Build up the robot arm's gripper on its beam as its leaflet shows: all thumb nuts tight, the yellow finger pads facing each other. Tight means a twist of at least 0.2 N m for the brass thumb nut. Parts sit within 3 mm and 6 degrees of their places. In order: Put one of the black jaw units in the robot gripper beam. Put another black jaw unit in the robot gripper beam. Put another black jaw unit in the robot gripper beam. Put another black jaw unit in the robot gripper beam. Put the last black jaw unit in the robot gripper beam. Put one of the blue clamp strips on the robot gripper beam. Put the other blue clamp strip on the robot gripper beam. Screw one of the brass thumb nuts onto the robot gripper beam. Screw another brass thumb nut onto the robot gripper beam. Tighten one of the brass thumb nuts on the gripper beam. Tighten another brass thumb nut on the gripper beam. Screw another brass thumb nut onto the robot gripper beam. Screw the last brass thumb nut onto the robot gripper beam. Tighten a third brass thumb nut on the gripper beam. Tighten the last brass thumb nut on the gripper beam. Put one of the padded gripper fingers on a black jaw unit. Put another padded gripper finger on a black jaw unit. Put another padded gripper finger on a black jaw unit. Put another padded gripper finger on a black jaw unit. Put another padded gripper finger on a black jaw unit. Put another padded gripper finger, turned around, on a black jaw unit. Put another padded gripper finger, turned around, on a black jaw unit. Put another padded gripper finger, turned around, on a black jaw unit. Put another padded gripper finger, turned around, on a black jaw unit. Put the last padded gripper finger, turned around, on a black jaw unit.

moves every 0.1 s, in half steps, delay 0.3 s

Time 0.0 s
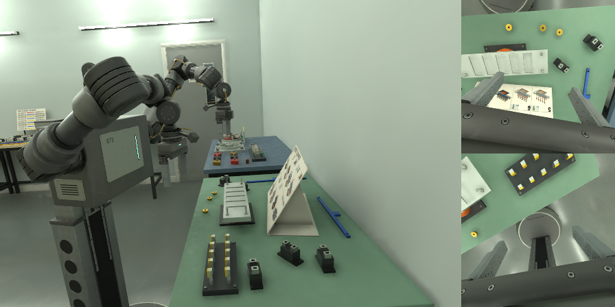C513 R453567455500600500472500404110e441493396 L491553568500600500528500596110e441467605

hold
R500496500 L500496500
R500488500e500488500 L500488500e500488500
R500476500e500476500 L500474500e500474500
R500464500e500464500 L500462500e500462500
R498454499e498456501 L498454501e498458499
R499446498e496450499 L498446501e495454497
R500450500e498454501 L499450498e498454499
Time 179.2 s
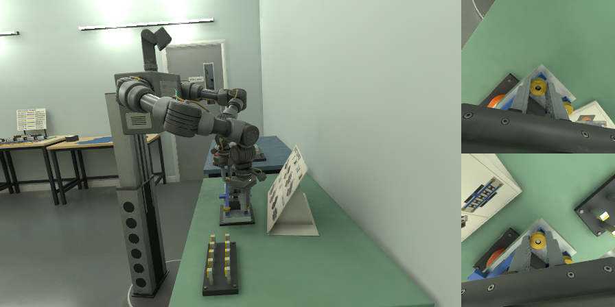C513 R509610486500600500448500415024e463517455 L490609571500600501584500555025e510512620

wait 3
R500500500500500500514 L500500500498546501500
R500500500500492500510 L500500500498592501500
R500500500500454500500 L499500502500614500500e500468485
R500500500500410500500 L499500502500616500500
R500500500500388500500 L501500502502614499500
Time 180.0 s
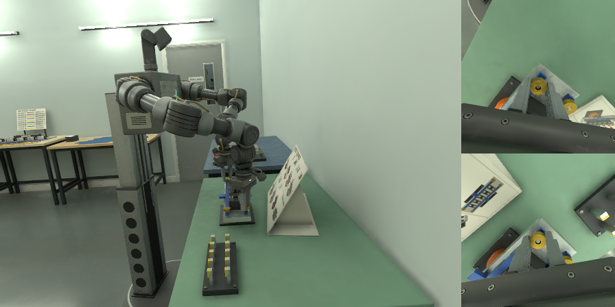C513 R509610486500600500448500415027e463517455 L490609571500600500593501536024e510511620

R500500500500382500500 L501500502502616499500e497490488
R501498502500382500500 L501500502500616500500
R501498502500382500500e509476502 L501500502500614500500e500500500
R498500501500382500500 L502500501500616500500
R499500498500384500500 L502500501500616500500e501502502
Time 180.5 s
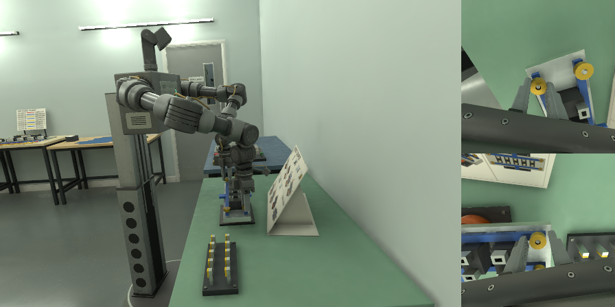C513 R509610486500600500529500404034e464515456 L490609571500600500578500438024e510505617

R500500500500384500500 L502500501499616498500
R500500500500382500500e510476506 L502500501500614500500e501504502
R501500502500382500500 L502500499502614499500
R500500500500384500500 L502500499499614498500e501502502
R500500500500384500500 L502500499499616498500
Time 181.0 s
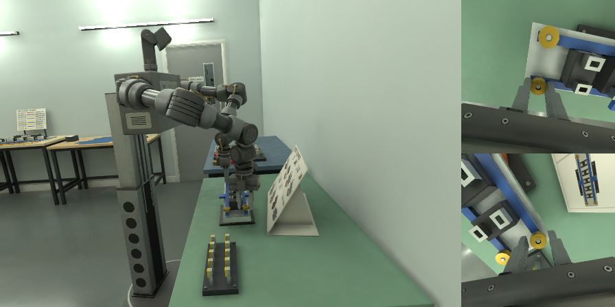C513 R509610486500600500598500479034e466509456 L490609571500600500486500401024e510504616

R501500498500384500500 L502500499500616500500e501504504
R500500500500384500500 L501500498500616500500
R500498500500382500500 L501500498500616500500e501504504
R500498500500382500500e502492501 L501500498500614500500
R500500500502382499500e497502497 L501500498500614500500e501504504
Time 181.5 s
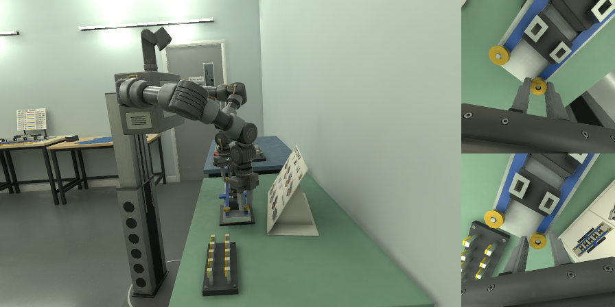C513 R509610486500600500567500575034e469504458 L490609571500600500408500462024e510504616

R499502498502384499500 L499500498500616500500
R500500500500382500500e498500499 L499500498500616500500e502504506
R501500502500382500500 L499500498500616500500
R498500501500382500500e500504500 L499500498500616500500e501506502
R502498499500382500500 L498500499500616500500
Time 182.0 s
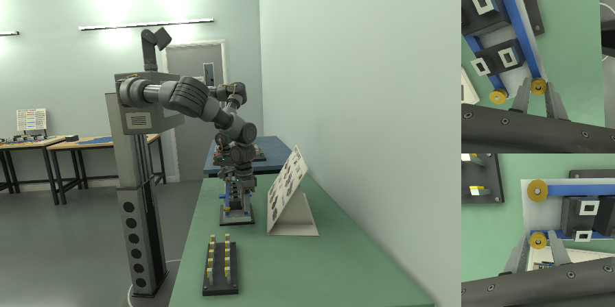C513 R509610486500600500468500595034e470502458 L490610571500600500420500560024e510504616

R499500498500382500500e500504500 L498500499500608500500
R500500500500384500500 L498500499500570500500
R498502499500392500500
R500498500500428500500
L498500501500500500500
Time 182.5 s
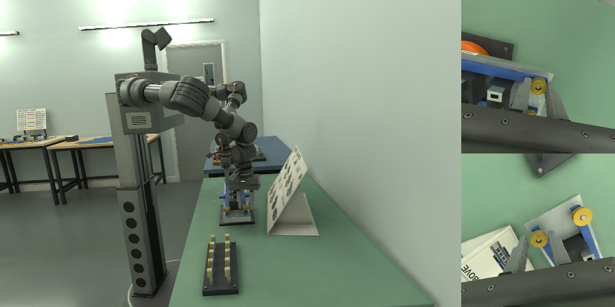C513 R509610486500600500402500518034e470501459 L490610571500600500506500600024e510502615

hold
hold
hold
R500500500500500500466 L498500501500500500514
L498500501500500500510
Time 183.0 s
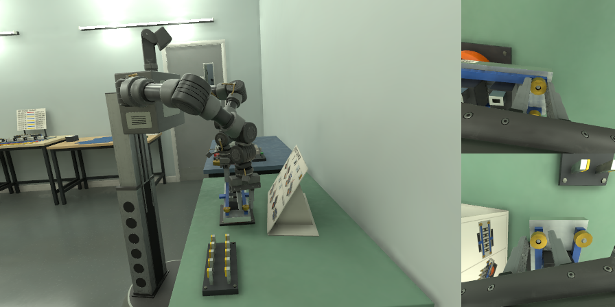C513 R509610486500600500403500477034e471500460 L490610571500600500511500599024e509501615

hold
hold
R500500500500508500500 L500500500500492500500
R500500500500548500500 L500500500500452500500
R501500502500590500500 L500500500500410500500
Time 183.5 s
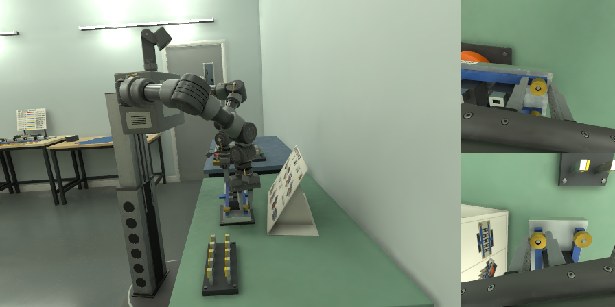C513 R509610486500600500403500477024e471500460 L490610571500600500512500599034e509501615

R501500502500612500500 L500500500500386500500
R501500502500616500500 L500500500500382500500
R501500502500616500500 L501500502500384500500
R501500502500618500500 L501500502500382500500
R501500502500618500500 L500500500499382498500
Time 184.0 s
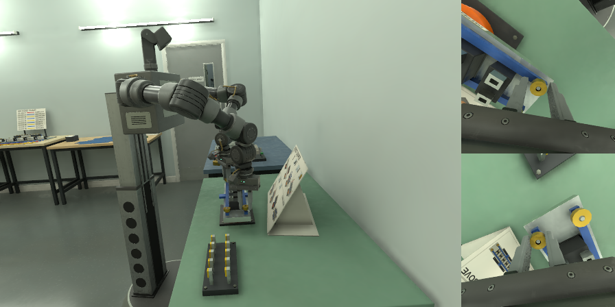C513 R509610486500600500408500539024e469503458 L490610571500600500450500587034e510506617

R501500502499618498500 L500500500499384498500
R501500502500618500500e493516496 L498500501500384500500e500514506
R500500500500618500500 L501500502500382500500e501504504
R502500499498616501500 L500500500500382500500e500502500
R502500499498618501500 L498500501500382500500e500500500
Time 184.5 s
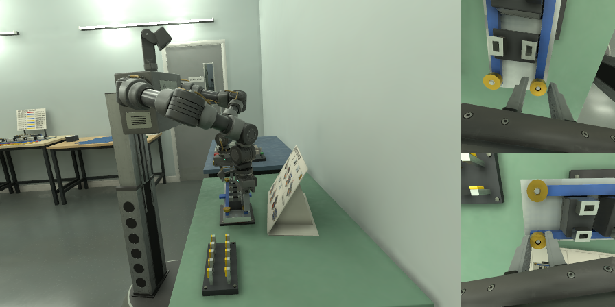C513 R509610486500600500489500599024e466509456 L490610571500600500400500499034e510514621

R502500499500616500500 L498500501500384500500e499498498
R502500499500616500500 L500500500500384500500e499498498
R502500499498618501500 L500500500500382500500
R502500499498618501500 L500500500500384500500e499500498
R500500500500616500500e498504501 L501500502500384500500e501498498
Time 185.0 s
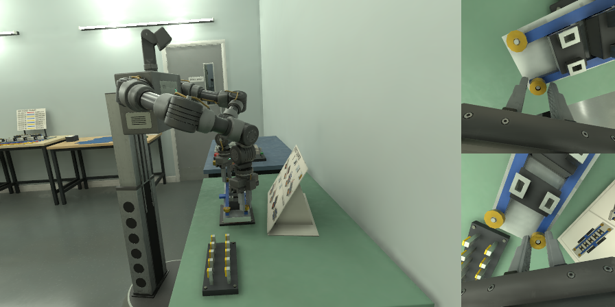C513 R509610486500600501581500559024e464514455 L490610571500600500452500412034e510514622

R500500500500616500500 L502500499500384500500e501492496
R500500500500618500500e500502500 L500500500500382500500
R500500500500618500500e502496501 L500500500500382500500e499498498
R500500500500616500500 L498500501500382500500e500500500
R500500500500616500500e502500501 L500500500500384500500e499498498
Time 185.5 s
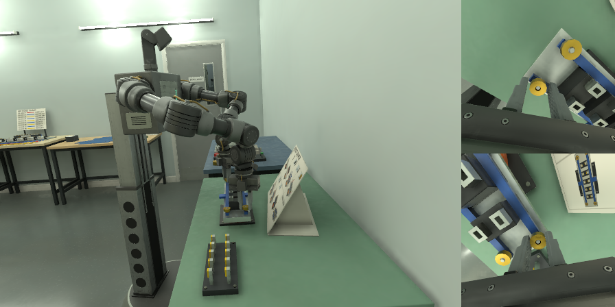C513 R509610486500600500591500458024e463517455 L490610571500600500552500415034e510514622

R500500500500618500500e502498501 L500500500500382500500e500502500
R500500500500616500500 L500500500500384500500e499498496
R500500500500618500500e502500501 L498500501500382500500e500500500
R500500500500610500500 L500498500500390500500
R500500500500570500500 L500500500500430500500
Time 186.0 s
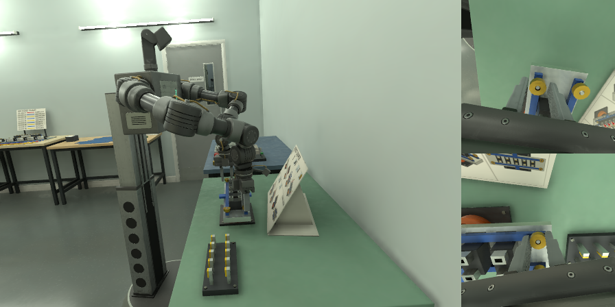C513 R509610486500600500509500400024e463517455 L490610571500600500600500504034e510515622

R500500500500528500500 L501500502500472500500
hold
L500500500
R500500500500500500515 L500500500500502500466
R500500500501500502510
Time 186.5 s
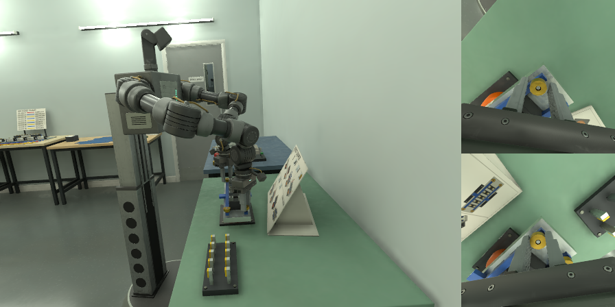C513 R509610486500600500448500415024e463518455 L490610571500600500578500563034e510516622

hold
hold
hold
hold
R499498502499492498500 L500500500500508500500
R501500502499452498500 L500500500500546500500
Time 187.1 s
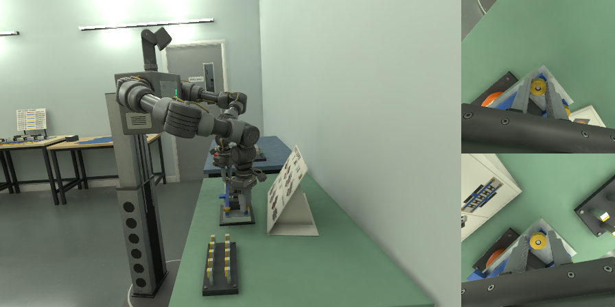C513 R509610486500600500448500415034e463518456 L490610571500600500578500562024e510516622

R500500500500410500500e506482500 L500500500500588500500e503474489
R500500500500388500500 L500500500500610500500
R500498500500384500500 L500500500500616500500
R500500500500384500500e509478502 L500500500500618500500e500468484
R500500500500382500500 L500500500500618500500
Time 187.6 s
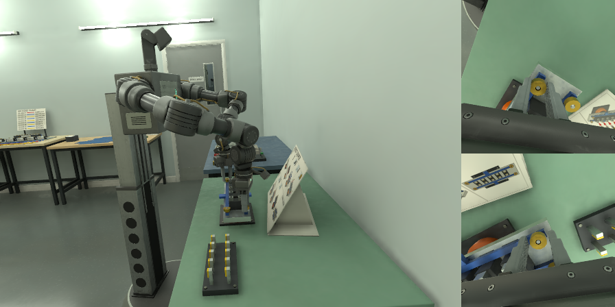C513 R509610486500600500488500401034e463517456 L490610571500600500597500525024e510514621

R500498500500382500500 L500500500500618500500
R500500500500382500500 L500500500500618500500
R500500500500382500500e510478506 L500500500500618500500e499486490
R500500500500382500500 L500500500502616499500e500500500
R500498500500384500500 L500500500500616500500
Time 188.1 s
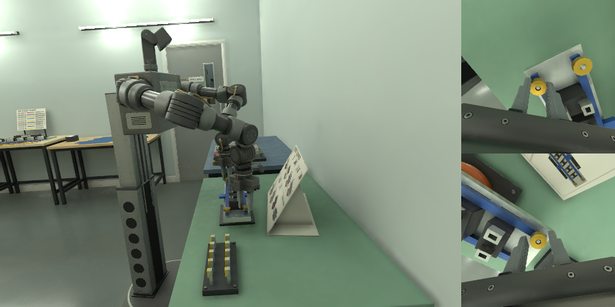C513 R509610486500600500581500441034e465511456 L490610571500600500569500428024e510506618

R500498500500384500500 L500500500500616500500e501500502
R500500500500384500500 L500500500502616499500e500500500
R500500500500382500500 L500500500500618500500e501502504
R498500501500382500500 L500500500500618500500e499496498
R500498500500384500500e505488503 L500500500502616499500e498504499
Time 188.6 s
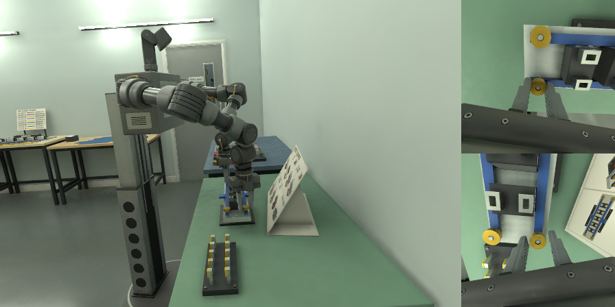C513 R509610486500600500591500541034e468506457 L490610571500600500472500404024e510504616

R500500500500384500500 L500500500500616500500
R500500500500382500500e502500499 L500500500500616500500e499506502
R500500500500382500500 L500500500500618500500
R499500498500384500500e497502497 L500500500500616500500e501502504
R500498500502382499500 L500500500500618500500
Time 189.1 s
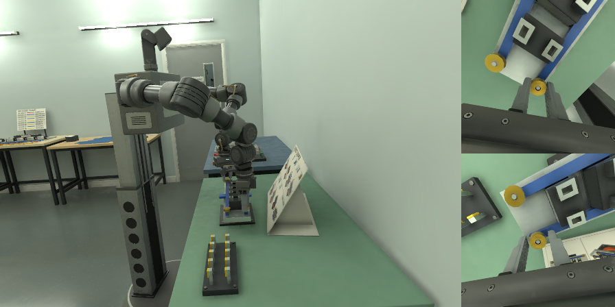C513 R509610486500600500509500600034e470502459 L490610571500600500403500477024e510505616

R498500499500382500500e497506497 L500500500500618500500e501506504
R501498502500382500500 L500500500500618500500
R500502500500382500500e498506499 L500500500500616500500e501506502
R502498501502382499500 L500500500500618500500
R498500499501390502500 L500500500500610500500
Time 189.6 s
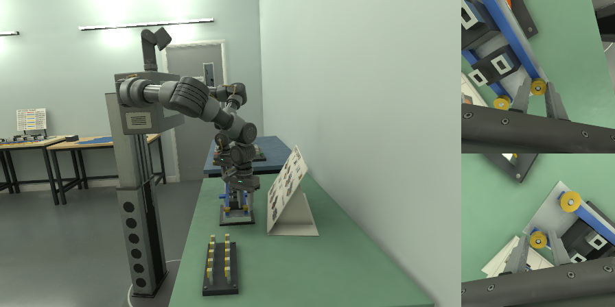C513 R509610486500600500418500557034e470502459 L490610571500600500432500573024e510504616

R500498500500430500500 L500500500500570500500
hold
R500500500500496500500 L500500500500504500500
hold
hold
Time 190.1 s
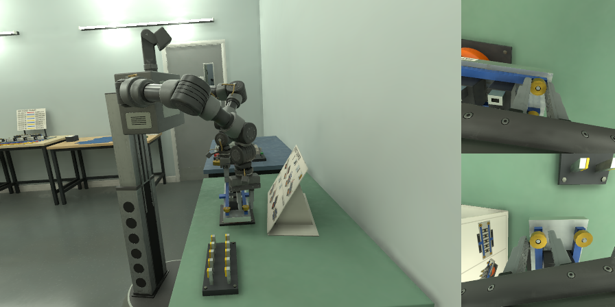C513 R509610486500600500403500476034e471500459 L490610571500600500509500600024e510502615

R500500500500500500466 L500500500500500500515
L500500500500500500510
hold
hold
hold
hold
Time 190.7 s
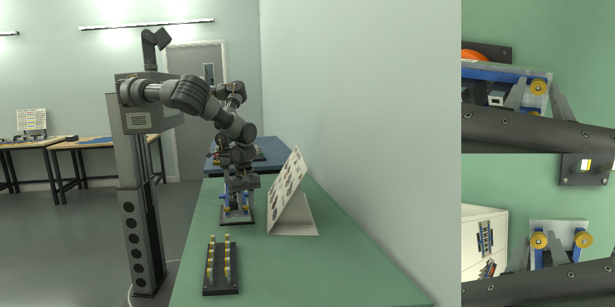C513 R509610486500600500403500476025e471500459 L490610571500600500509500600039e510502615

R500500500500508500500 L500500500500492500500
R500500500500548500500 L500500500500454500500
R500500500500590500500 L500500500500410500500
R500500500500614500500 L501500502500388500500
R500500500500618500500 L500500500500382500500
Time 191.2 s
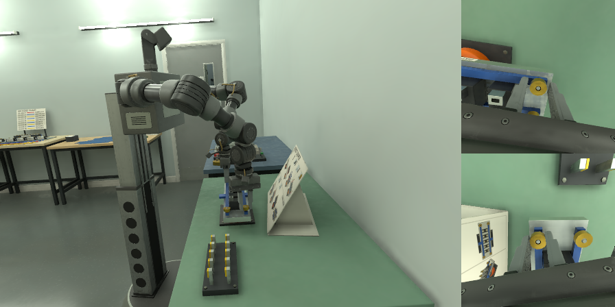C513 R509610486500600500402500481024e471500459 L490610571500600500504500600034e510502615

R501500502500618500500 L500500500500382500500
R501500502500616500500 L498500501500384500500
R501500502500618500500e493516496 L498500501499382498500
R501500502500616500500 L501500502499384498500
R500500500500616500500 L501502502500384500500e499512504
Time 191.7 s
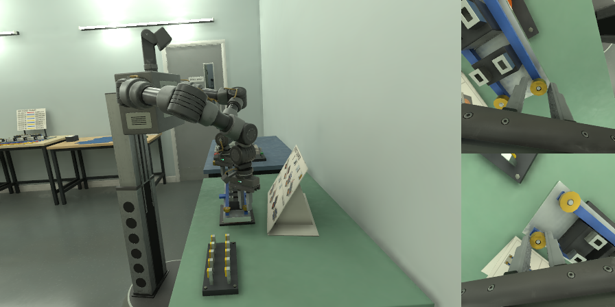C513 R509610486500600500432500573024e468506457 L490610571500600500417500556034e510509619

R500500500500618500500 L501502502500382500500
R500500500500620500500 L499500498500382500500e499498496
R500500500500618500500 L498500499500382500500e499498498
R500500500500618500500 L500498500500382500500e499498498
R500500500500618500500 L498500501500382500500e500500500
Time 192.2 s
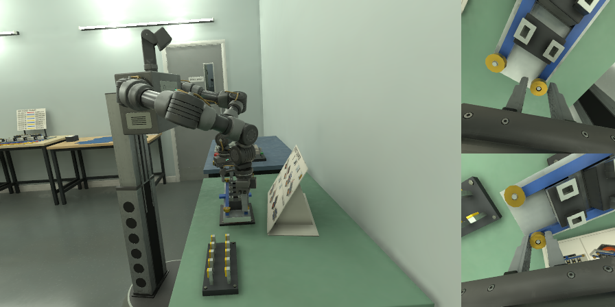C513 R509610486500600500530500595024e465511456 L490610571500600500410500456034e510515622

R500500500500618500500 L500500500500382500500e499500498
R500500500500616500500 L500500500500384500500e499500498
R500500500500616500500e499508502 L500500500500384500500e501504502
R500500500500618500500e502500501 L500498500500382500500e500496500
R500500500500618500500 L498500501500382500500e500500500
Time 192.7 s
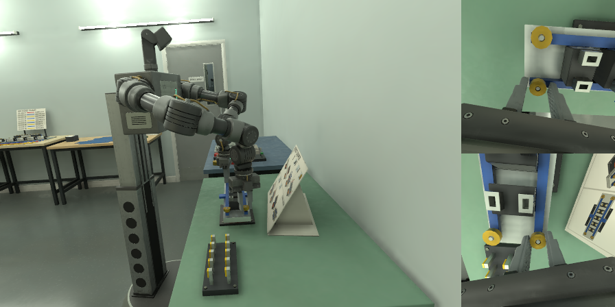C513 R509610486500600500598500520024e463516455 L490610571500600500494500400034e510515621

R500500500500618500500e502498501 L500500500500382500500e501496498
R500500500500618500500 L500500500500382500500
R500500500500618500500e502498501 L500498500500384500500e500498500
R500500500500618500500e502496499 L499500502500382500500e498502501
R500500500500618500500 L500500500500382500500e501490496
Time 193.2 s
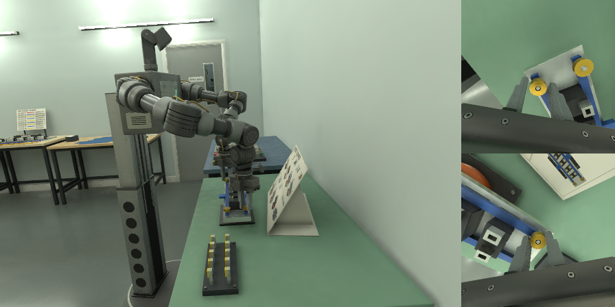C513 R509610486500600500566500425024e463517455 L490610571500600500584500446034e510515622

R500500500500618500500e500500500 L500502500500384500500
R500500500500608500500 L502498499500392500500
R500500500500570500500 L498500501500430500500
R500500500500528500500 L501500502500472500500
hold
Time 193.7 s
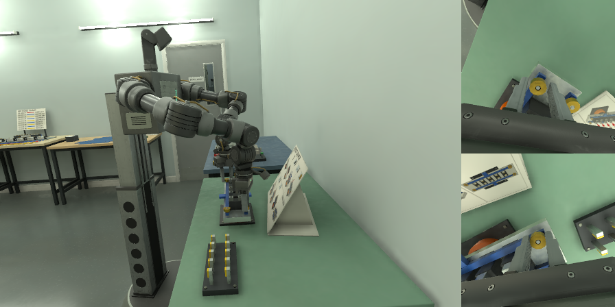C513 R509610486500600500467500406024e463518456 L490610571500600500589500546034e510515622

hold
R500500500500500500514 L500500500500500500466
R500500500500500500510 Le501492496
hold
hold
R501500502500492500500 L500500500500508500500
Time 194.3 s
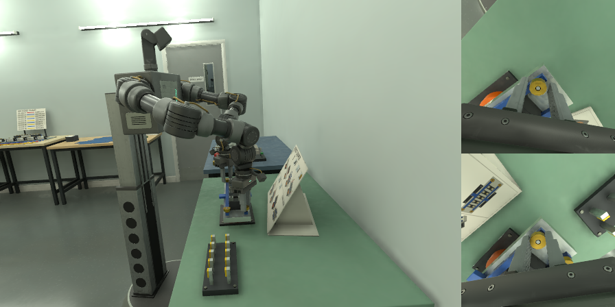C513 R509610486500600500448500415024e463518456 L490610571500600500577500564034e510517623

R501500502500452500500e504484499 L500500500500548500500
R500500500500410500500 L500500500500590500500
R500498500500388500500 L500500500500612500500
R498500501500384500500 L500500500500616500500e500472484
R500500500500382500500 L500500500500616500500
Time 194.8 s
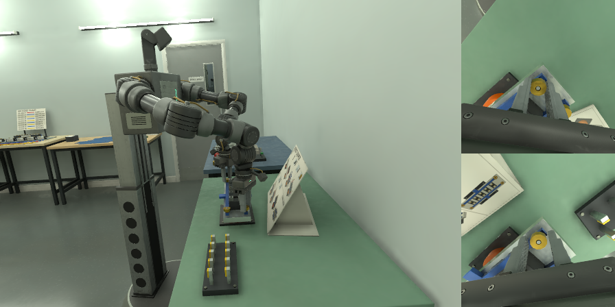C513 R509610486500600500459500409034e463517456 L490610571500600500584500554024e510516622

R500500500500384500500 L500500500500616500500
R500500500500384500500e509478504 L500500500500618500500e501464481
R500498500500382500500 L500500500500618500500e496472480
R500498500500382500500 L500500500500616500500e497492490
R500500500500382500500 L500500500500618500500e499498498
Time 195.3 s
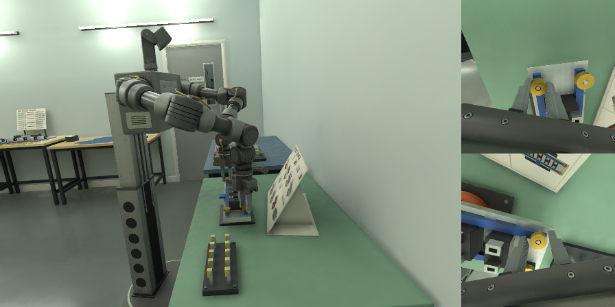C513 R509610486500600500557500418034e465513456 L490610571500600500590500455024e510509619

R500500500500382500500 L500500500500618500500e500502500
R500500500500384500500 L500500500500616500500
R500500500500382500500 L500500500500616500500e500500500
R500500500500384500500 L500500500500616500500e501504504
R500498500500384500500 L502500499500616500500e501504502
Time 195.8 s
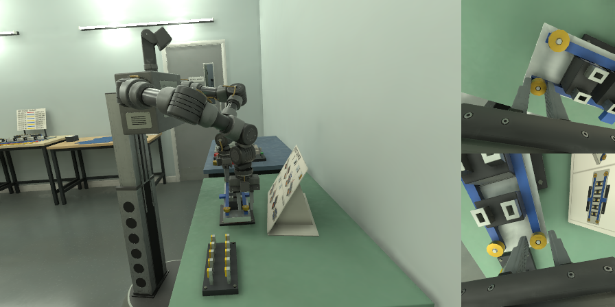C513 R509610486500600500599500510034e467507457 L490610571500600500505500400024e510505617

R500498500500384500500e505488505 L500500500500618500500e500502500
R500500500500384500500 L500500500500616500500e499498498
R500500500500382500500e500500500 L500500500500618500500e500500500
R500500500500382500500 L500500500500616500500e499498498
R498500499500382500500e497506497 L500500500500618500500e501500502
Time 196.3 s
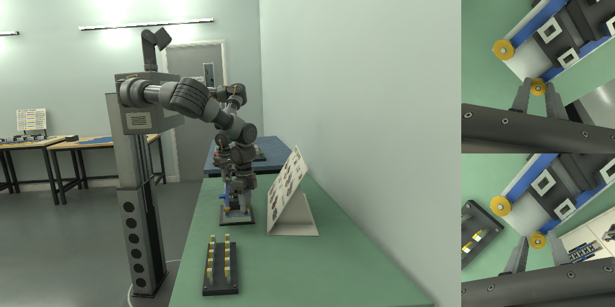C513 R509610486500600500540500592034e470502459 L490610571500600500416500446024e510505617

R500498500500384500500 L500500500500616500500e499498498
R498502499500384500500e497506497 L500500500500618500500e501504504
R502498501502382499500 L500500500500618500500e499498498
R500500500500382500500e498504499 L500500500500616500500e500504500
R502498501500382500500 L500500500500618500500
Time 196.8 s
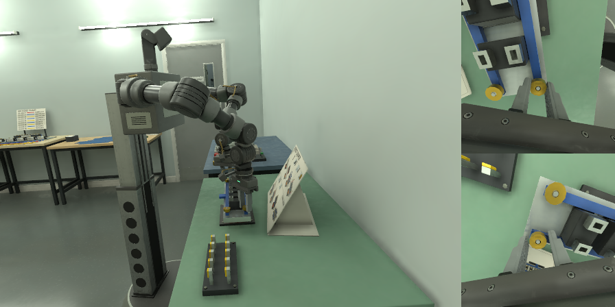C513 R509610486500600500440500580034e470502459 L490610571500600500412500547024e510505617

R498502499500392500500 L500500500500610500500e497488490
R500498500500430500500 L500500500500572500500
R498500501500472500500
hold
hold
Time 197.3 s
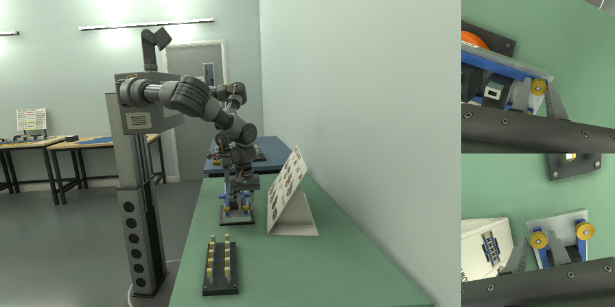C513 R509610486500600500401500489034e471501459 L490610571500600500495500600024e510504616

R500500500500500500466 L500500500500500500514
L500500500500500500510
hold
hold
hold
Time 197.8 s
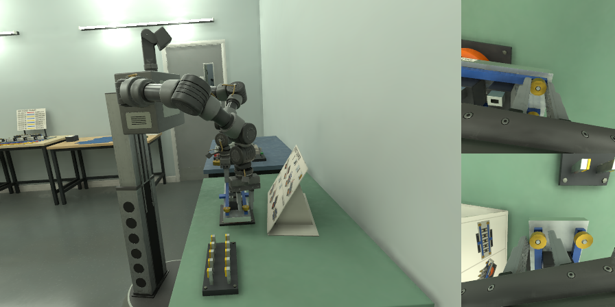C513 R509610486500600500403500476034e471500460 L490610571500600500508500600029e510503615

hold
R500500500500508500500 L498500501500492500500
R500500500500548500500 L498500501500454500500
R500500500500590500500 L500500500500410500500
R500500500500612500500 L500500500500388500500
R500500500500618500500 L501500502499382498500
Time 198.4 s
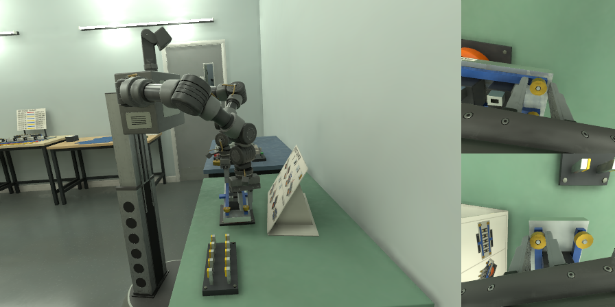C513 R509610486500600500402500478024e471500460 L490610571500600500506500600034e510503615

R500500500500618500500 L501500502499382498500
R500500500500618500500 L500500500500382500500
R500500500500616500500 L500500500500384500500
R500500500500618500500 L500500500500382500500
R500500500500618500500e493516498 L500500500500382500500e500506500
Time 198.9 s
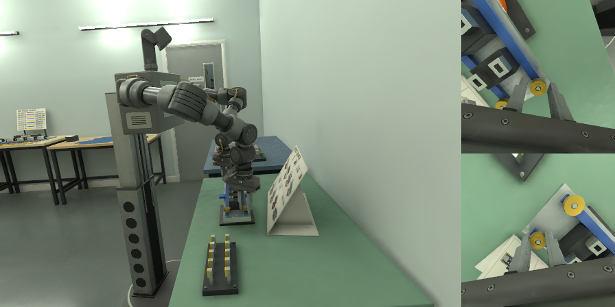C513 R509610486500600500425500566024e468506457 L490610571500600500423500563034e510511620

R500500500500618500500 L500500500500382500500
R500500500500618500500 L500498500499384498500e499498496
R500500500500616500500 L498500501500384500500e499500498
R500500500500616500500 L500500500500384500500e501492496
R500500500500618500500 L498500501500382500500e499500498
